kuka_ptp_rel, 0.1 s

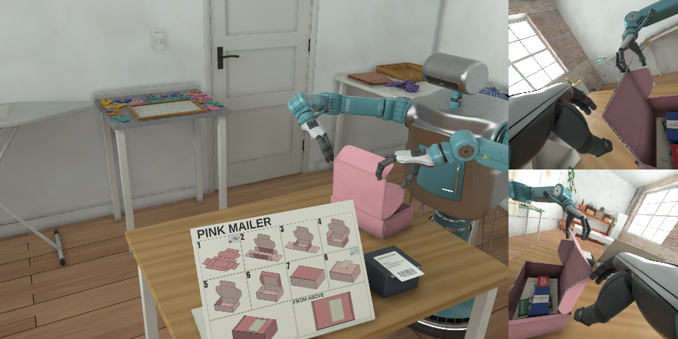R joints 111 40 -81 67 132 -67 -29, 633 -141 205, -18 40 -90, 53 81 25, 62, tips 15 8 125, 21 85 125, 4 86 125. L joints 112 50 -79 94 103 -47 3, 635 134 224, 13 -38 -91, -70 62 -36, 62, tips 15 -8 124, 21 -85 125, 5 -85 125. Torso joints 148. Base. Camera 1690 902 801, -53 -74 -41, -82 58 1

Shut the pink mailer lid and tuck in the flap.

R: PTP_REL {A1 0.00, A2 0.03, A3 0.01, A4 0.05, A5 -0.01, A6 0.01, A7 0.02}
R: GRIP(62.3)
L: PTP_REL {A1 -0.91, A2 -2.40, A3 1.37, A4 -5.01, A5 3.97, A6 -3.98, A7 -5.61}
